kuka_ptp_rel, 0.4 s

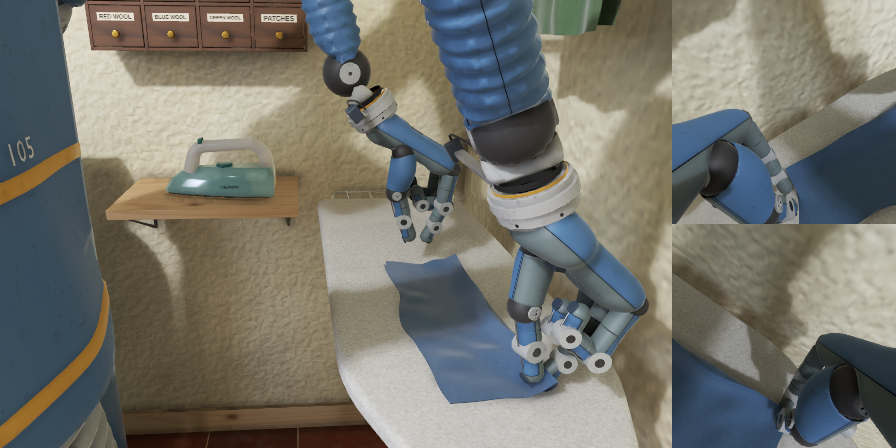R joints 121 -2 22 89 106 22 -105, 735 -73 916, -21 -1 -98, 98 4 -21, 0, tips 26 74 196, 29 98 199, 11 72 101, -18 69 90. L joints 135 3 -2 116 -1 18 -1, 671 303 953, -2 0 -100, -100 -4 2, 0, tips 27 -58 198, 30 -91 201, 11 -70 119, -18 -65 107. Torso joints 338. Camera 449 -598 1299, 7 94 -34, 100 -7 1

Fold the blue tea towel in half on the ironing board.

R: PTP_REL {A1 -0.07, A2 0.01, A3 0.05, A4 -0.10, A5 0.05, A6 0.07, A7 -0.10}
R: GRIP(0.5)
L: PTP_REL {A1 -3.58, A2 -0.80, A3 0.33, A4 2.11, A5 0.70, A6 6.97, A7 0.29}
L: SET_thumb({thumb_x 0.2, thumb_y -5.2, thumb_z -0.9})
L: SET_index({index_x 0.2, index_y 4.9, index_z -0.7})
